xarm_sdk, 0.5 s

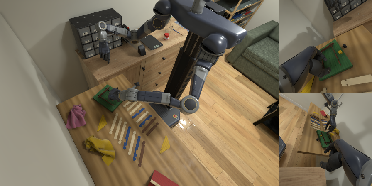R 465 -300 132, 5 15 -99, 34 93 16, 21, tips 15 22 124, 15 72 126, 6 43 74, -10 40 66, -21 39 60. L 562 -1 66, 4 -14 -99, -40 91 -14, 15, tips 15 -26 125, 15 -67 126, 6 -44 74, -10 -41 66, -21 -39 59. Base. Camera 777 496 904, -37 -44 -82, -83 55 8
right.set_servo_cartesian([465.2, -299.6, 132.5, 170.9, -0.1, 159.9])
right.set_gripper_position(186)
right.move_thumb(15.3, 21.7, 124.4)
right.move_index(15.2, 72.0, 125.9)
right.move_middle(6.4, 43.5, 74.1)
right.move_ring(-10.1, 40.2, 66.2)
right.move_little(-21.2, 38.7, 59.6)
left.set_servo_cartesian([561.7, -0.9, 66.1, -171.7, -1.3, -156.5])
left.set_gripper_position(130)
left.move_thumb(14.8, -25.6, 124.8)
left.move_index(15.0, -67.1, 125.9)
left.move_middle(6.4, -43.5, 73.9)
left.move_ring(-10.0, -40.5, 66.0)
left.move_little(-21.1, -39.1, 59.3)
base.move(0.0, 0.0, 0.0)

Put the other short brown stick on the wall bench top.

right.set_servo_cartesian([465.1, -300.3, 132.2, 170.9, -0.2, 159.9])
right.set_gripper_position(184)
right.move_thumb(15.4, 21.8, 124.4)
right.move_index(15.1, 72.1, 125.9)
right.move_middle(6.3, 43.4, 74.1)
right.move_ring(-10.2, 39.7, 66.2)
right.move_little(-20.9, 38.7, 59.7)
left.set_servo_cartesian([599.2, -99.9, 66.0, -179.0, -0.2, -154.7])
left.set_gripper_position(131)
left.move_thumb(14.7, -25.1, 124.7)
left.move_index(14.6, -67.6, 125.8)
left.move_middle(6.4, -43.6, 73.7)
left.move_ring(-10.0, -40.6, 66.1)
left.move_little(-21.5, -39.5, 58.9)
